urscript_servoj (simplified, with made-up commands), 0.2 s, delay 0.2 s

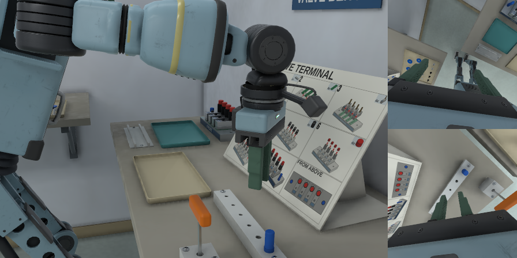R joints 95 100 -81 82 -85 82 -145, 309 -704 123, 0 1 -100, -80 -60 -1, 28. L joints 10 127 45 121 -45 92 -129, 330 279 391, 0 0 -100, 0 -100 0, 110. Torso joints 444. Base. Camera -52 -1196 381, 42 86 -28, 90 -44 -1
right: servoj([1.6505, 1.7377, -1.4179, 1.4306, -1.4890, 1.4325, -2.5231])
right: rq_move(191)
left: servoj([0.1662, 2.2230, 0.7798, 2.1132, -0.7826, 1.5981, -2.2529])
left: rq_move(0)
set_torso([0.444])
set_base([0.000, 0.000, 0.0000])

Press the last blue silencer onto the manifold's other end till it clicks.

right: servoj([1.5840, 1.6773, -1.4741, 1.1780, -1.4247, 1.3286, -2.6723])
left: servoj([0.1663, 2.2223, 0.7794, 2.1130, -0.7831, 1.5989, -2.2535])
set_base([0.000, 0.000, 0.0001])
